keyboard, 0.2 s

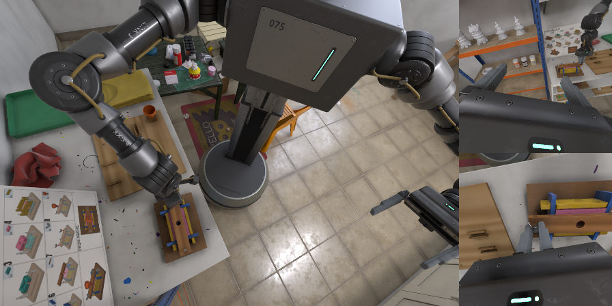R -102 765 179, 0 100 0, 52 0 -86, 14. L 421 410 34, -87 28 -40, -27 39 88, 110. Camera 862, 13 89 43, 99 -14 0

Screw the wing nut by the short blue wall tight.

R> e22 x8
